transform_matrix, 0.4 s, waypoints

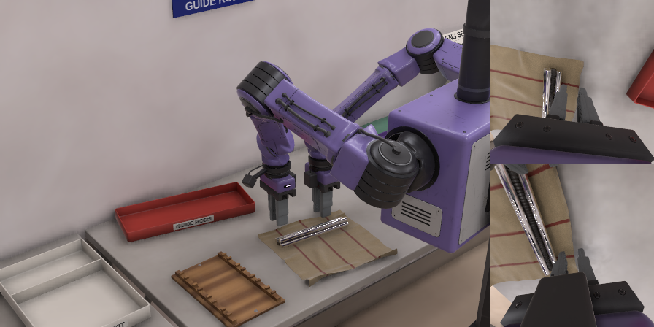R 460 -60 824, -7 3 -100, 96 -28 -7, 23. L 489 76 847, -7 2 -100, 96 -28 -7, 22. Base. Camera -582 1209 1815, 64 -61 -46, -70 -72 -2
right matrix: 0.281 0.957 -0.068 0.460 0.960 -0.280 0.026 -0.060 0.006 -0.072 -0.997 0.824; gripper: 0.023
left matrix: 0.279 0.958 -0.067 0.489 0.960 -0.279 0.017 0.076 -0.002 -0.069 -0.998 0.847; gripper: 0.022
base: 0.000 0.000 0.000

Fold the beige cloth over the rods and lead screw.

right matrix: 0.281 0.957 -0.068 0.460 0.960 -0.280 0.026 -0.060 0.006 -0.073 -0.997 0.824
left matrix: 0.279 0.958 -0.061 0.500 0.960 -0.279 0.014 0.071 -0.004 -0.063 -0.998 0.824; gripper: 0.024
